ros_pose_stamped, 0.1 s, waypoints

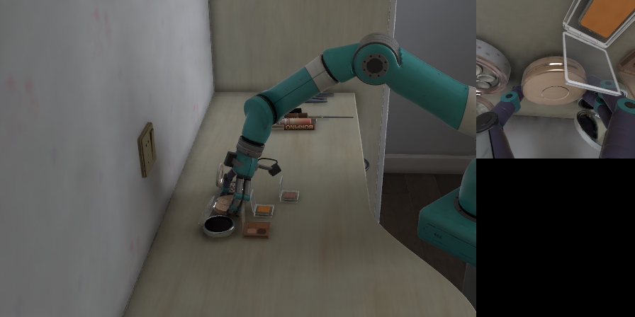R 436 -415 23, 40 -10 -91, 34 94 4, 64, tips 0 -41 122, 10 39 123, -10 37 123. Camera 1127 541 750, -53 -71 -46, -78 62 -4
pose: {position: {x: 0.4363, y: -0.4146, z: 0.0228}, orientation: {x: 0.172, y: 0.962, z: -0.015, w: 0.211}}
gripper: {position: 0.0640}
thumb: {thumb_x: 0.0000, thumb_y: -0.0406, thumb_z: 0.1224}
index: {index_x: 0.0097, index_y: 0.0389, index_z: 0.1231}
middle: {middle_x: -0.0097, middle_y: 0.0366, middle_z: 0.1233}

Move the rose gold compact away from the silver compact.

pose: {position: {x: 0.4364, y: -0.4146, z: 0.0507}, orientation: {x: 0.174, y: 0.962, z: -0.011, w: 0.208}}
gripper: {position: 0.0490}
thumb: {thumb_x: 0.0000, thumb_y: -0.0300, thumb_z: 0.1216}
index: {index_x: 0.0097, index_y: 0.0302, index_z: 0.1230}
middle: {middle_x: -0.0097, middle_y: 0.0291, middle_z: 0.1231}
